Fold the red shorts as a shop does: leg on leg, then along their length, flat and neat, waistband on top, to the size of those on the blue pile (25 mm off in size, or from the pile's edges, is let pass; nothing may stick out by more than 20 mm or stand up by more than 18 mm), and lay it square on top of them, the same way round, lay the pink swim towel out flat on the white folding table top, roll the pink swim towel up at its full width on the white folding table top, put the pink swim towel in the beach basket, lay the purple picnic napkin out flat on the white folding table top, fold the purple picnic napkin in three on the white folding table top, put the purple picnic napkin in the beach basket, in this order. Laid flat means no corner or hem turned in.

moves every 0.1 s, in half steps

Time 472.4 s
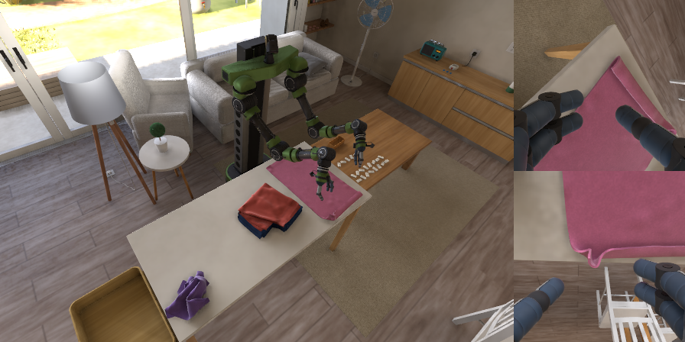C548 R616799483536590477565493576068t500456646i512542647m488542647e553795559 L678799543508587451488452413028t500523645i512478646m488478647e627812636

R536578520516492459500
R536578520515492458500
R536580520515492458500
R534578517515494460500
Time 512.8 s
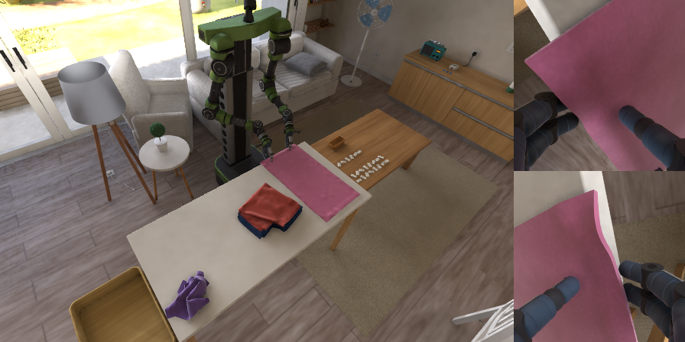C548 R542834582528582450461557572035t500474646i512526647m488526647e441785647 L579835612505582443507443418033t500525646i512475647m488475647e540784736

Rt500504499i500496499m500496499 Lt500497500i500503500m500503500
Rt500505499m500496499 Lt500497499
Rt500509497i500493498m500493498 Lt500492498i500506499m500506499
Rt500501500i500499500m500499500 Lt500499500i500501500m500501500
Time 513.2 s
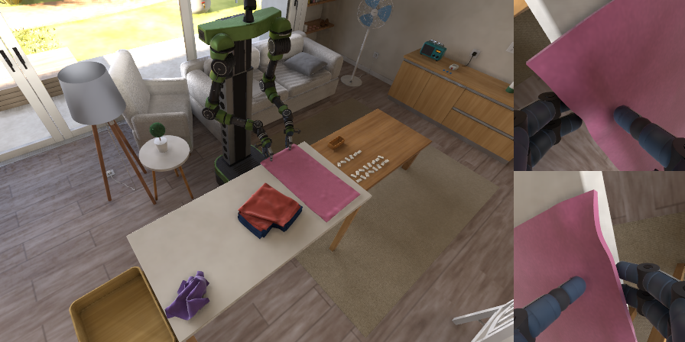C548 R542834582528582450461557572022t500481644i512521646m488520646e441785647 L579835612505582443507443418024t500520644i512479646m488479646e540784736

Rt500505499i500496499m500496499 Lt500495499i500505499m500505499
Rt500497502i500500501m500500501 Lt500502502i500501501m500501501
Rt500502500i500498500m500498500 Lt500497499i500503499m500503499
Rt500497501i500500501m500501501 Lt500492497i500507498m500507498
Lt500490497i500508498m500508498
Ri500501501 Lt500495499i500504499m500505499
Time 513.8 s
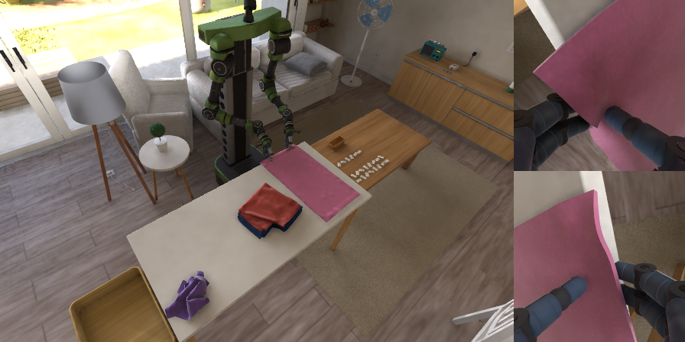C548 R542834582528582450461557572023t500479645i512520646m488520646e441785647 L579835612505582443507443418010t500512642i512485645m488486645e540784736

Lt500500501i500501501m500501501
Lt500504502i500499501m500498501
Lt500503502
hold
Lt500501501
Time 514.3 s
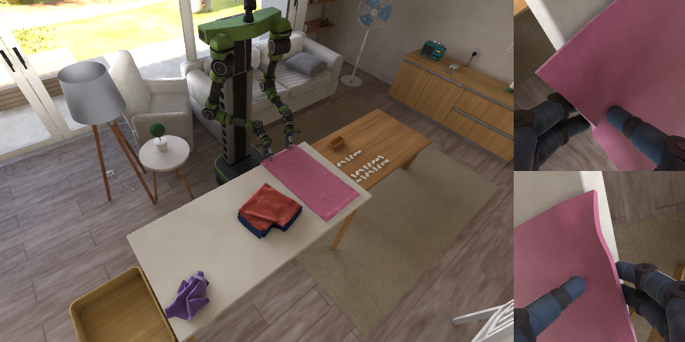C548 R542834582528582450461557572024t500479645i512520647m488520646e441785647 L579835612505582443507443418013t500515644i512485646m488485646e540784736

hold
L508508504i500499501m500499501
R503498500 L507504502
R501492502 L508500501t500501500
R500488503 L508496501
R501488504 L510494500t500506501i500496500m500496500
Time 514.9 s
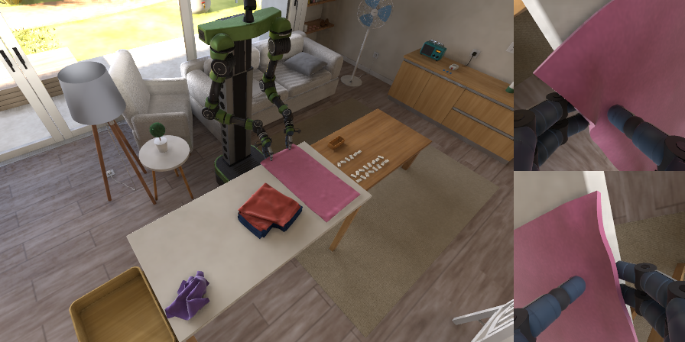C548 R542833582528582450461557572024t500479645i512520647m488520646e441784647 L579834612505582443507443418016t500516645i512483647m488484647e540784736

hold
R502498503 Li500497499m500497500
Li500498500
Li500499500
Li500501500
Li500501500
Rt500504500i500494500m500495500 Lt500494500i500505500m500505500
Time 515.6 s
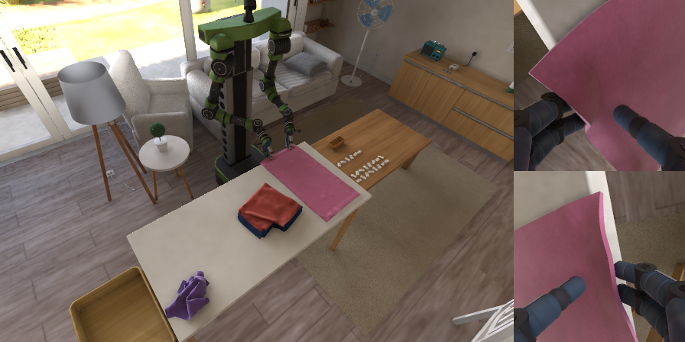C548 R542832582528582450461557572024t500479645i512520647m488520646e440784647 L579833611505582443507443418024t500521646i512480646m488480647e540784735

hold
Rt500504500i500494500m500495500 Lt500494500i500499500m500505500
Rt500504500i500494500m500495500 Lt500494500i500499500m500505500
Rt500504500i500494500m500495500 Lt500494500m500505500
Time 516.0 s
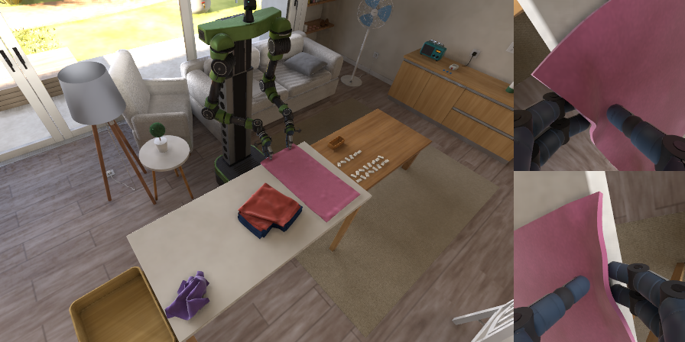C548 R542832582528582450461557572014t500483645i512514647m488515647e440784647 L579833611505582443507443418015t500515646i512480647m488485647e540784735

Rt500504500i500494500m500495500 Lt500494500m500505500
Rt500504500i500494499m500495500 Lt500494500m500505500
Rt500504500i500494499m500495500 Lt500494500m500505500
Rt500504500i500494500m500495500 Lt500494500m500505500
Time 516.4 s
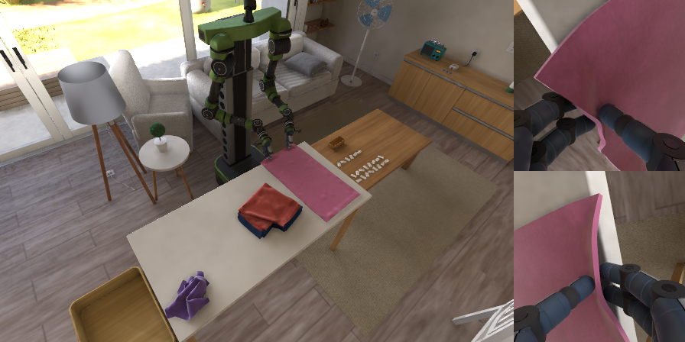C548 R542832582528582450461557572003t500488645i512507647m488509647e440784647 L579833611505582443507443418005t500508646i512480647m488491647e540784735

Rt500504500i500495500m500495500 Lt500494500m500506500
Rt500505500i500495500m500494500 Lt500494499m500507499
Rt500506499i500494499m500493499 Lt500497499m500508499
Rt500503499i500497499m500497499 Lt500490495i500506498m500508496
Rt500510496i500492496m500492496 Lt500484492i500511497m500512494
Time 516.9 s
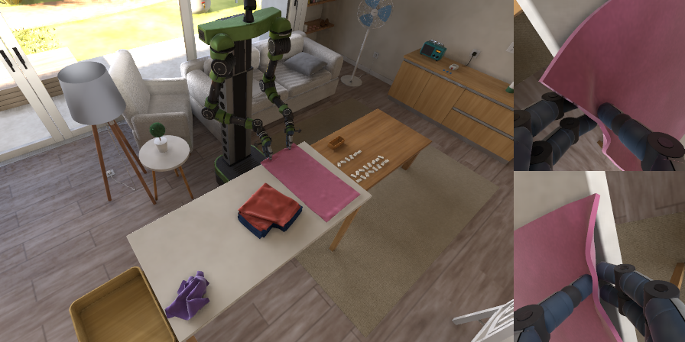C548 R542832582528582450461557572001t500488647i512505648m488507648e440784647 L579833611505582443507443418003t500506647i512480647m488491648e540784735

Rt500516493i500487494m500487494 Lt500480489i500514495m500516492
Rt500519491i500485493m500484493 Lt500485493i500509498m500512495
Lt500491496i500505499m500509497
Rm500485493
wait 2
R504498499506500508500 L508502501508500507500
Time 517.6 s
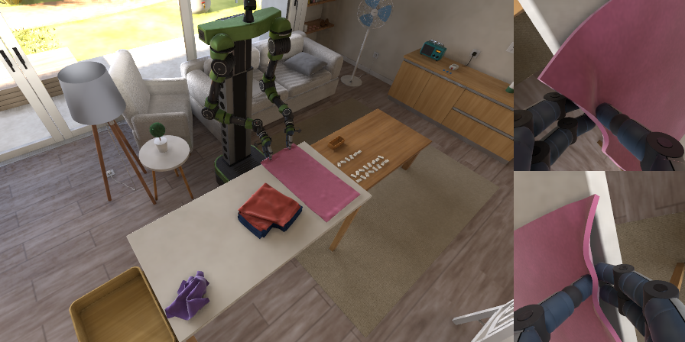C548 R542832582528582450461557572000t500489646i512504647m488506648e440784647 L579833611505582443508443418002t500505647i512481647m488490648e540784735

R505494496513500513500 L508498501514500512500
R506490495519500518500 L507492499520500515500
R508490497522500518500 L508490501522500518500
R508488497522500518500 L508490501522500518500
